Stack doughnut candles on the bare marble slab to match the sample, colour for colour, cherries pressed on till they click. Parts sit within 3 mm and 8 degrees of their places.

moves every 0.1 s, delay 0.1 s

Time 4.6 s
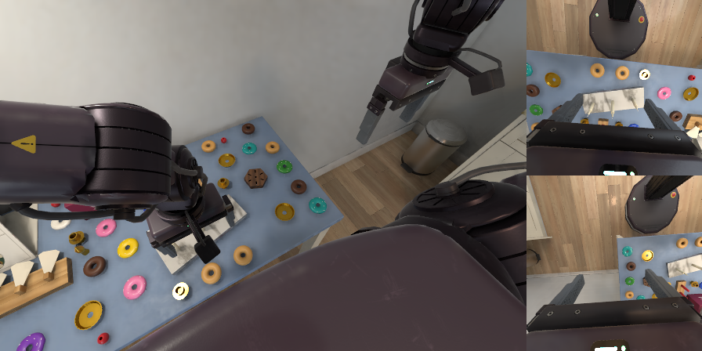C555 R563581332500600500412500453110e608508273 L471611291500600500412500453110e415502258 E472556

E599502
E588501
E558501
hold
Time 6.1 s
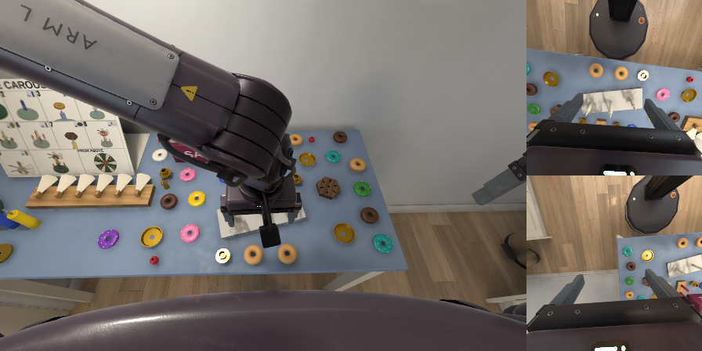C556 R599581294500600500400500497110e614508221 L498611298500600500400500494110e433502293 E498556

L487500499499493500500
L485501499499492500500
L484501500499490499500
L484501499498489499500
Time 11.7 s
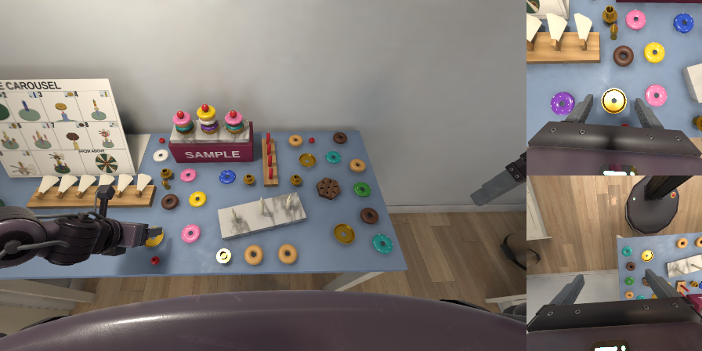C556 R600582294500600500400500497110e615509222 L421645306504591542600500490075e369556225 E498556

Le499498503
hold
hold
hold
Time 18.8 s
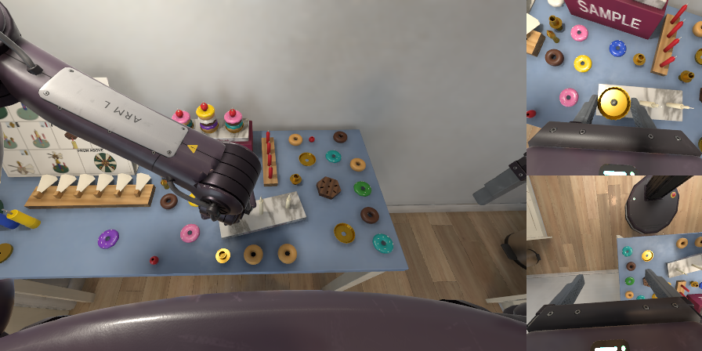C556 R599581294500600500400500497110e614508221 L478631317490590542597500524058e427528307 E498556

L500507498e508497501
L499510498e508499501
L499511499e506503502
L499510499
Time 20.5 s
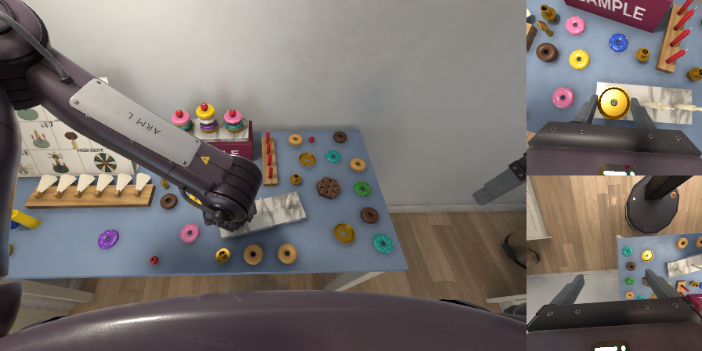C556 R599581294500600500400500497110e614508221 L478639317490590542597500524058e432529308 E498556

L499503499
L499504499
L499505499
L499505499
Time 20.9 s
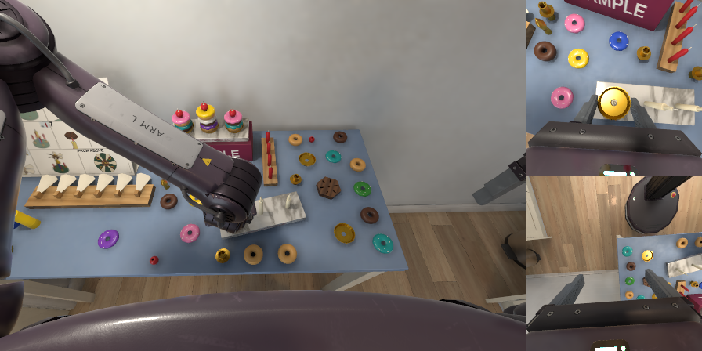C556 R599581294500600500400500497110e614508221 L478641317490590542597500524058e432531308 E498556

L499504499
L499504499
L499505499
L500505500
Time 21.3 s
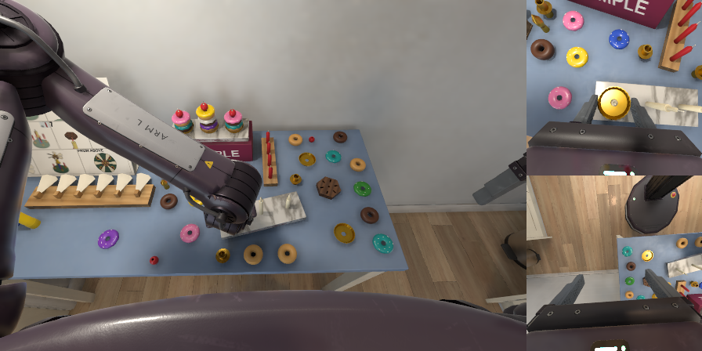C556 R599581294500600500400500497110e614508221 L478643317490590542597500524058e432532309 E498556

L500504500
L499504499
L498505499
L499504499
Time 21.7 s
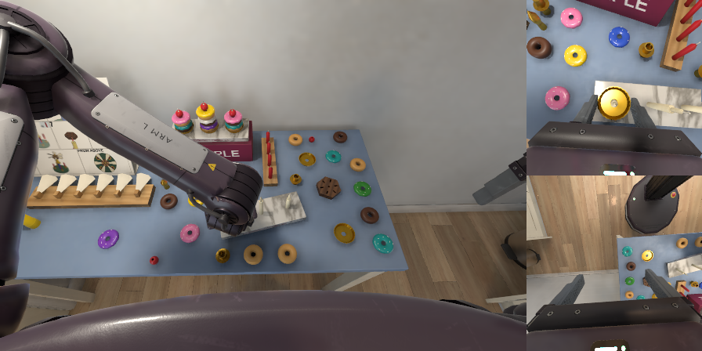C556 R599581294500600500400500497110e614508221 L478645317490590542597500524058e433534309 E498556

L499504499
L499504498
L499505498
L499505499
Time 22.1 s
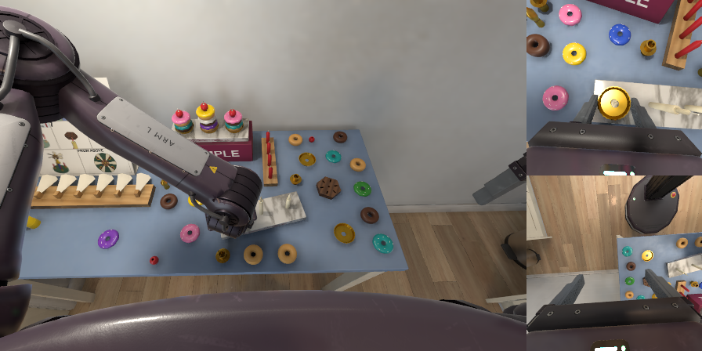C556 R599581294500600500400500497110e614508221 L478647317490590542597500524058e434536310 E498556

L499505499
L499504499
L499504499
L499505499
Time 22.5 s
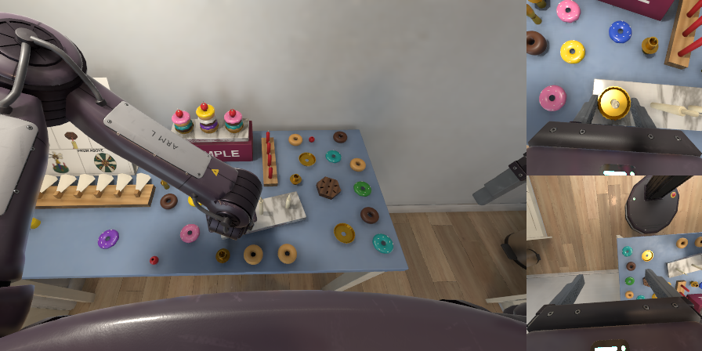C556 R599581294500600500400500497110e614508221 L478650317490590542597500524058e434537310 E498556

L499504498
L499503498
L499503499
L499503499
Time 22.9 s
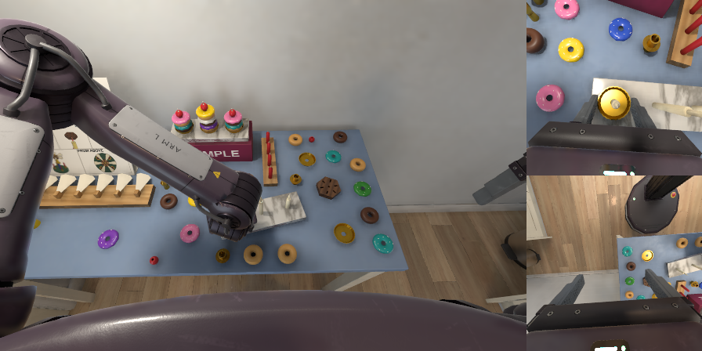C556 R599581294500600500400500497110e614508221 L478652317490590542597500524058e434539310 E498556

L499502499
L499501499
L499501499
L499502499
L499500499
hold
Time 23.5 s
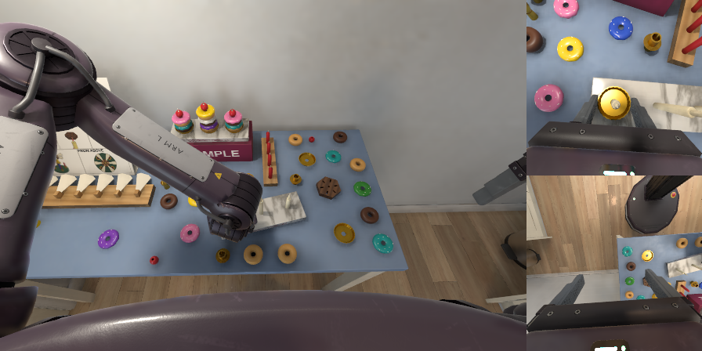C556 R599581294500600500400500497110e614508221 L478653317490590542597500524058e435540311 E498556

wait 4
L499499499500500500514
L499500499500500500510
hold
hold
hold
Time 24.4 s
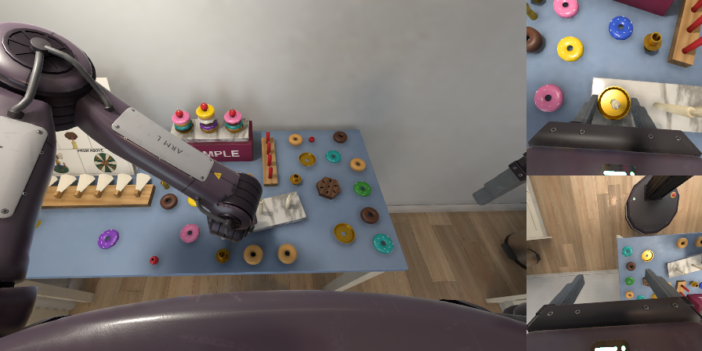C556 R599581294500600500400500497110e614508221 L478653317490590542597500524058e435540311 E498556

L499499500
hold
L500498499
L500496498
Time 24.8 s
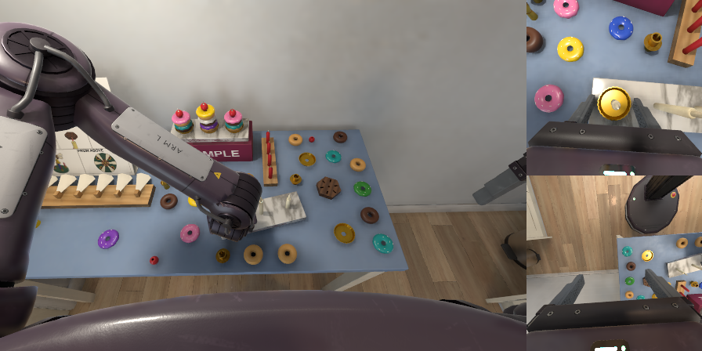C556 R599581294500600500400500497110e614508221 L478653317490590542597500524068e435540311 E498556

L500491498
L500486498
L500480497
L499474496
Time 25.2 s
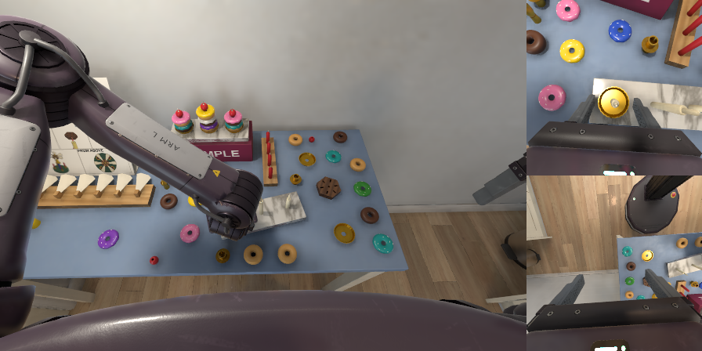C556 R599581294500600500400500497110e614508221 L478649317490590542597500524068e434537310 E498556

L496468496
L492463498
L482466502500499500500
L470474508e461479482
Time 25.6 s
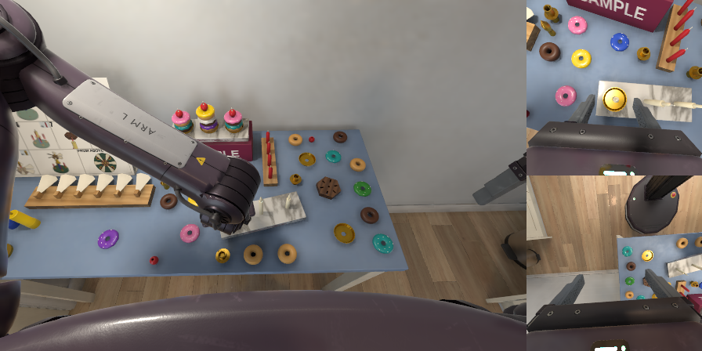C556 R599581294500600500400500497110e614508221 L477635316490590542597500524068e429528307 E498556

L461486512500497500500e456488480
L457497513500496500500e456498480
L456503514500495500500e458504479
L456505515500494500500e458509478
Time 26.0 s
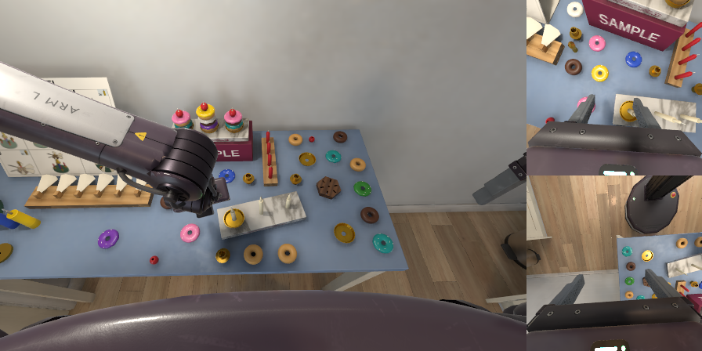C556 R599581294500600500400500497110e614508221 L462629321489590541596499528068e410523299 E498556

L457504515500494500500e456518475
L456504514500494500500e456526472
L457507513500495500500e462527472
L461511513500496500500e470526475
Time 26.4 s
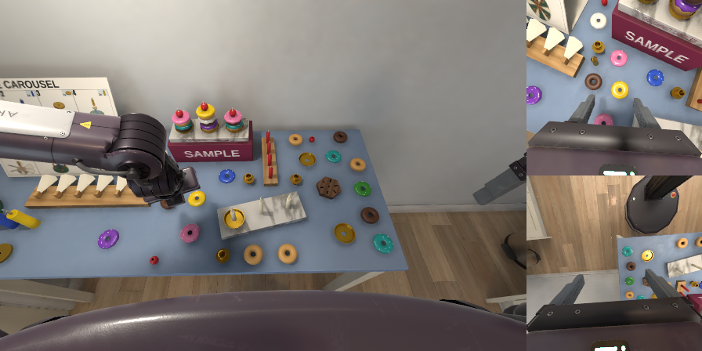C556 R600581294500600500400500497110e614508221 L443631328485591539593499536068e391530287 E498556

L469517510500497500500e480524481
L477520507500498500500e486524486
L484519504e491520492
L490517502e496512497
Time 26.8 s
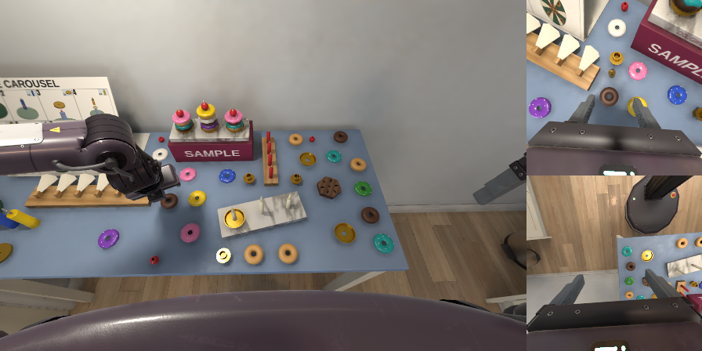C556 R600580294500600500400500497110e614508221 L429638333483591538591500541068e381541278 E498556

L495514500e499507500
L497508499e500505502
L499503500
hold
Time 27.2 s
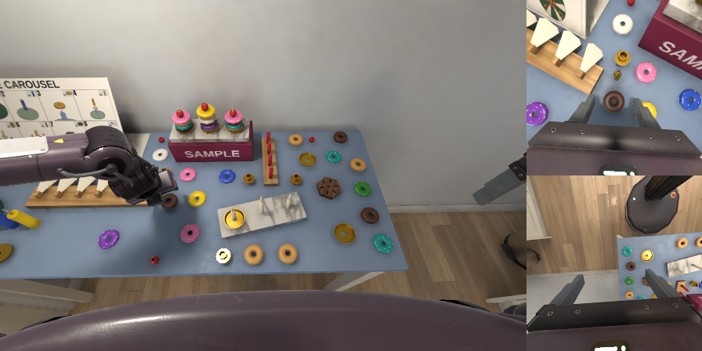C556 R600581294500600500400500497110e614508221 L426644334483591538591500541068e380544277 E498556

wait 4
L500500499
hold
hold
hold
Re498495501
R499500499500499500500
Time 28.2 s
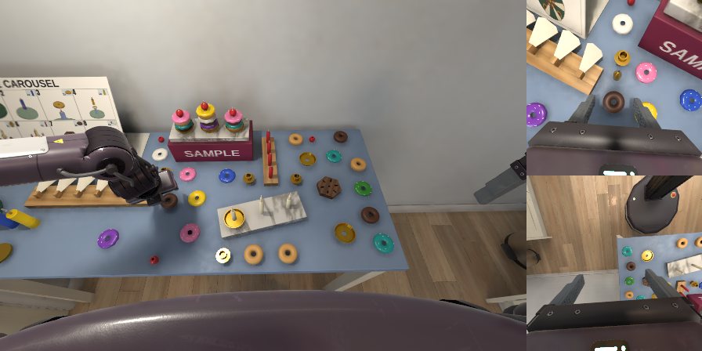C556 R600580294500600500400500497110e614508221 L426644334483591538591500541068e380544277 E498556

R498502499500498500500e495492501
R496503500500497500500e494491501
R496502501500496500500e495492503
R495503501501495500500e496493503
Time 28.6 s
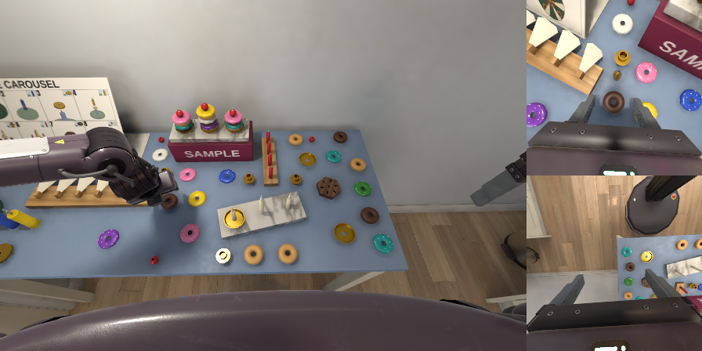C556 R599582294500600499400500494110e612505221 L426644334483591538591500541068e380545277 E498556

R494505502501493500500e496493504
R494506502500492500500e496494506
R494506503500491500500e499497508
R493506503500490500500 L500499499
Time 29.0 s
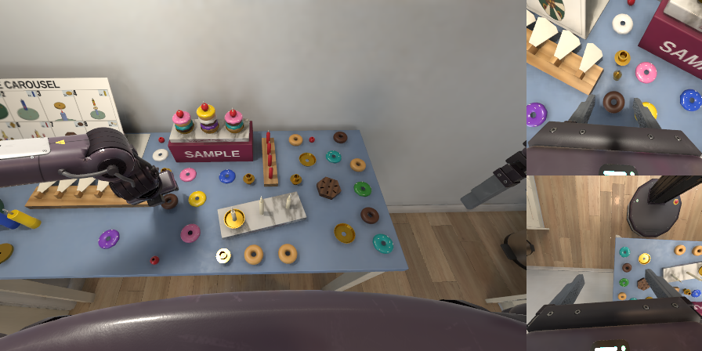C556 R597584296500600500401500484110e610503222 L426645334483591538591500541068e380545277 E498556

R493507502500489500500
R494507502500489500500
R494507503501488500500
R493507503501487500500
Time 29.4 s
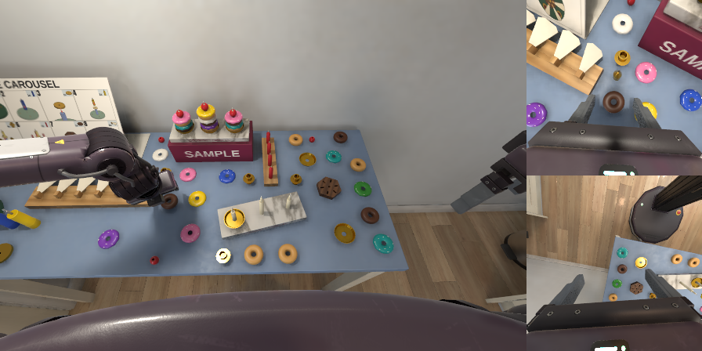C556 R594587297500600499405500468110e611503225 L426645334483591538591500541068e380545277 E498556

R493507502500487500500
R493506502500487500500
R493506503500487500500
R493506502500486500500e504503511
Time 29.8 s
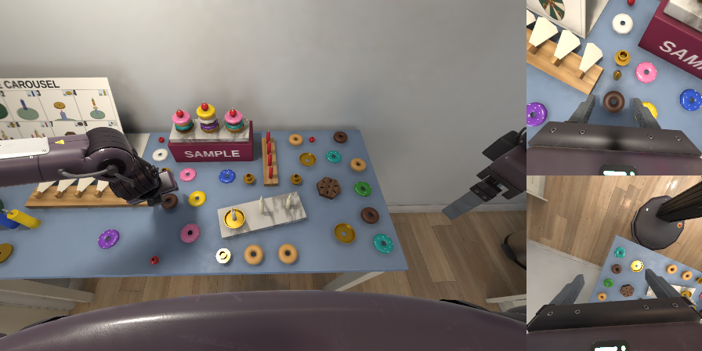C556 R591590299500600500413500450110e612503228 L426645334483591538591500541068e380545277 E498556

R493507502500486500500e505504511
R493507503500485500500
R494507503500485500500
R493506503501485501500
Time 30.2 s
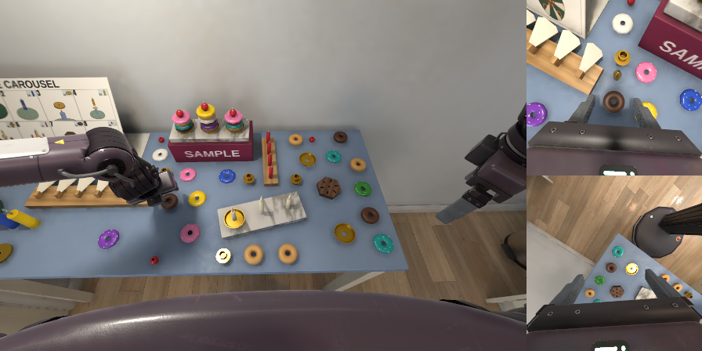C556 R588594301501600499427500432110e613504233 L426644334483591538591500541068e380545277 E498556

R493506502501484501500
R493506502500484500496
R493507503500484500500
R493507503500484500494
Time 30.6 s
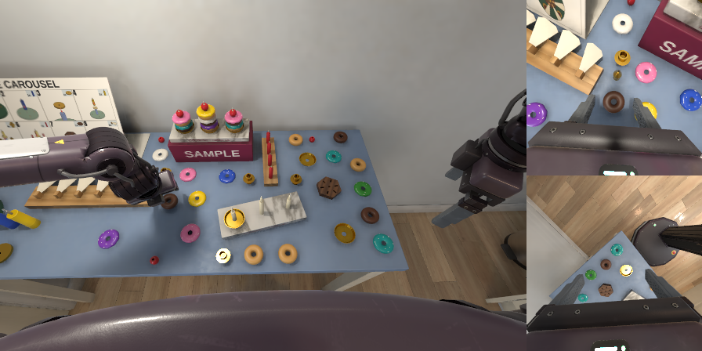C556 R585597302500600500445500416110e614503236 L426644334483591538591500541068e380545277 E498556

R493506502500483500505
R493506502501483500500
R493507502501483500500
R493507502500483500496
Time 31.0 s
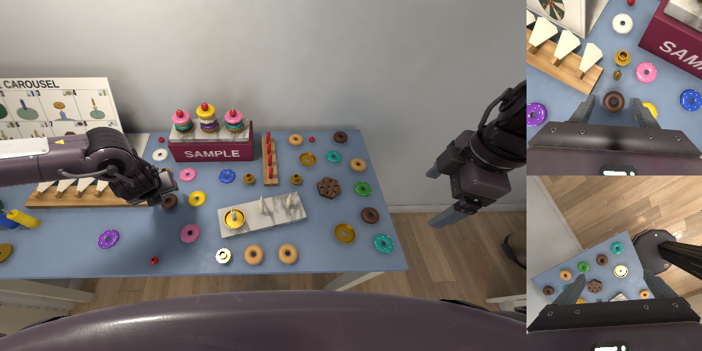C556 R582600304500600500468500405104e613503240 L426644334483591538591500541068e380545277 E498556

R493507502500482500500
R493507502500482500493e495495512
R493508502500482500500
R493508502501482500490
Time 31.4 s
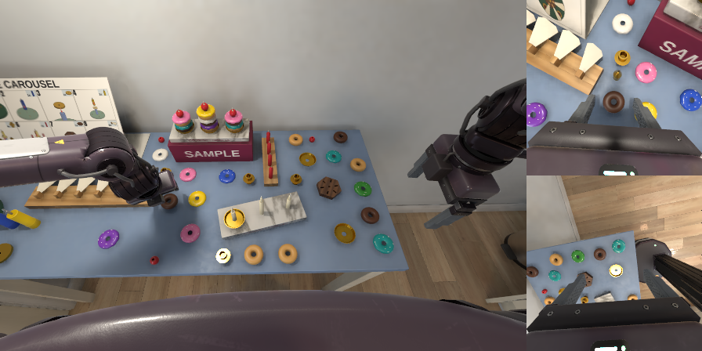C556 R579603305500600500495500400104e612502245 L426644334483591538591500541068e380545277 E498556

R493508502501483500500
R493507502500483500500
R494507502500482500500
R494507502500482500496e500502513
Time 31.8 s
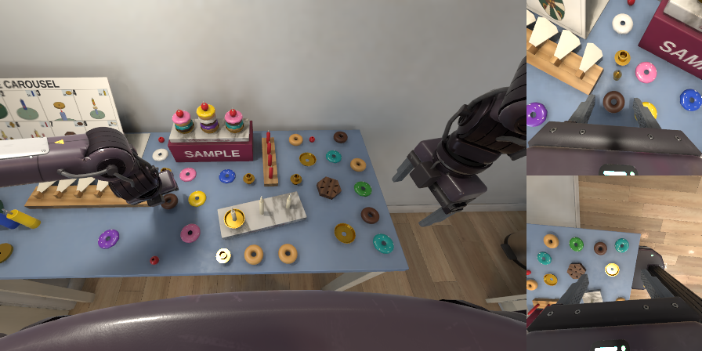C556 R576607307501600500522500402094e611501250 L426644334483591538591500541068e380545277 E498556

R494507501500482500500
R495508501501482500497
R495508500501482499500e501505512
R494508500501482499500e504509513
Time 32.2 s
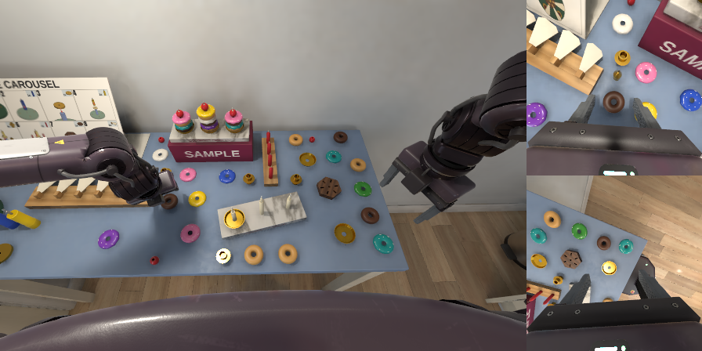C556 R573611308501600500548500412087e610501255 L426645334483591538591500541068e380545277 E498556

R494508501501482499500e501506512
R495508501502483498496e496500512
R495508500502483498500
R494508500503483498500
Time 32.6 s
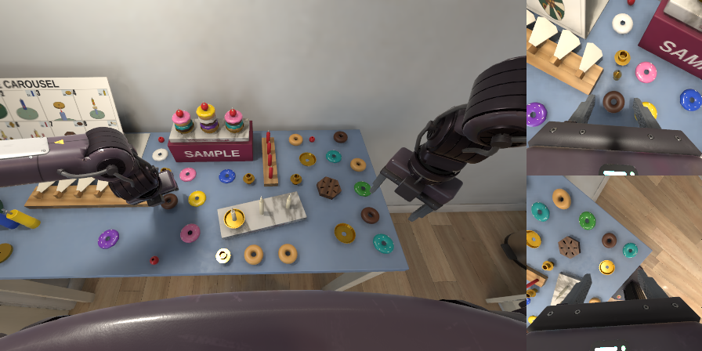C556 R571615309503600502570500429083e610503260 L426644333483591538591500541068e380545277 E498556

R495509500503483498500e500505510
R495508500503483498496e505510509
R495509501504483498500e503508509
R495509501504483498500
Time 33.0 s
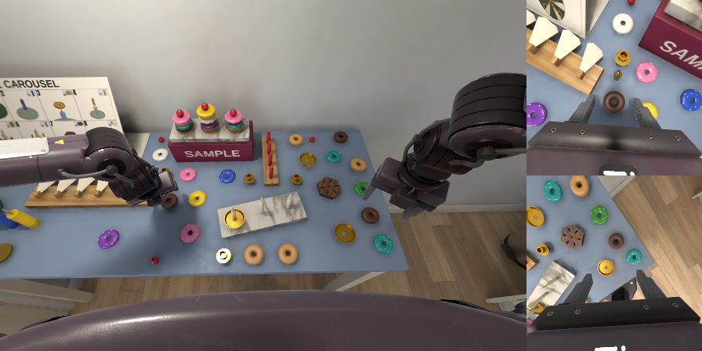C556 R569618309504600507587500450079e611505263 L426644333483591538591500541068e380545277 E498556

R495509501504484499500
R495509501505484499497
R496509500505484499500
R496509499505484499500
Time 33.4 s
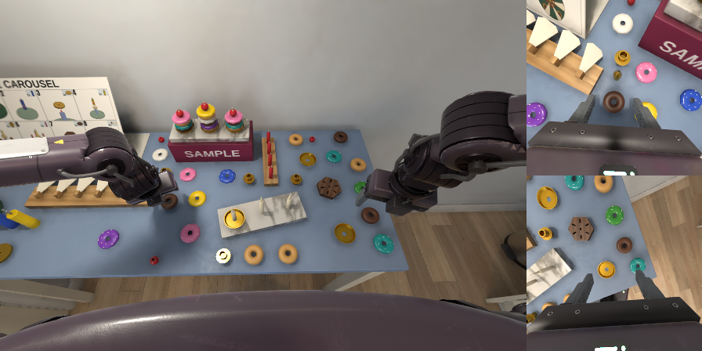C556 R566623310504599515596500473076e610507266 L426644333483591538591500541068e380545277 E498556

R495509500505485500500
R495509500505486500500
R495509499505486500500
R495509499505486500500
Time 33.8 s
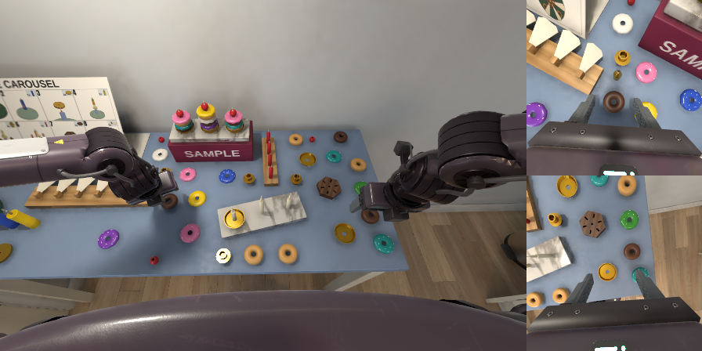C556 R564627311501597523600500497076e612509267 L426644334483591538591500541068e380545277 E498556

R496509499505486500500
R496509499505486501500
R496509498505487501500
R496509497505488501500
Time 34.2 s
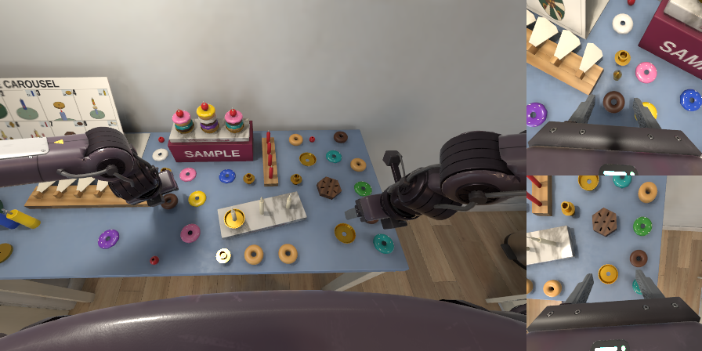C556 R562631311495595529598500518076e615513266 L426644334483591538591500541068e380545277 E498556

R495509497504488502500
R495509497504489502500
R496509497504489501500
R496509496503489501500
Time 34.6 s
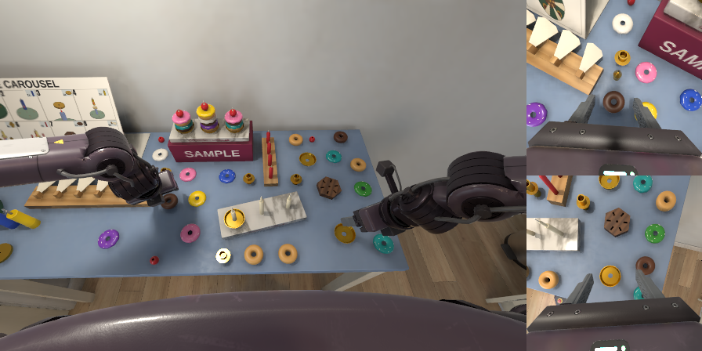C556 R560636310487593534593500536076e619519263 L426644334483591538591500541068e380545277 E498556

R496509497502490502500e504507499
R496509497502491502500
R497508496502492501500
R497508496502493501500
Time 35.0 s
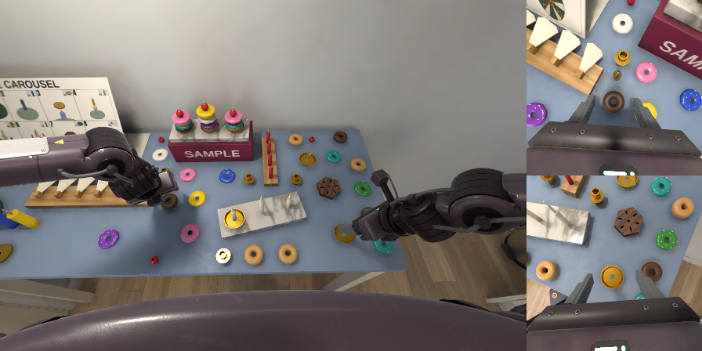C556 R558640309480592535587500550076e621523262 L426644334483591538591500541068e380545277 E498556

R498507496501495501500
R499506496
R499505497
R499504498501500500500
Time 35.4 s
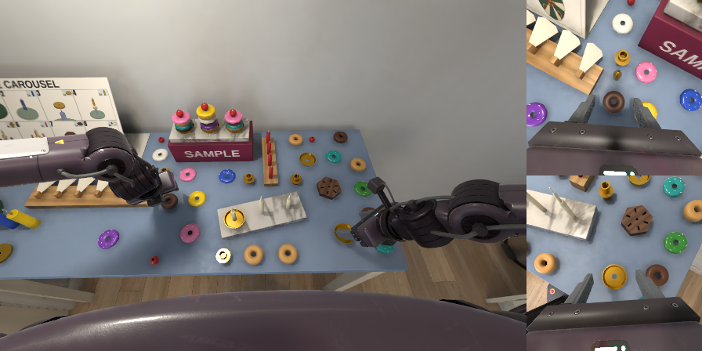C556 R557644308476591534583500556076e623526262 L426644334483591538591500541068e380545277 E498556

R499502498
hold
hold
hold
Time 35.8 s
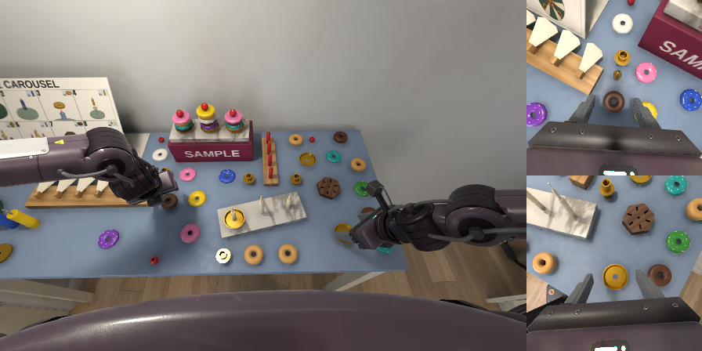C556 R557645308476591535583500556076e623528262 L426644334483591538591500541068e380545277 E498556

hold
hold
R501499498
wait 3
R500500499
R500502498
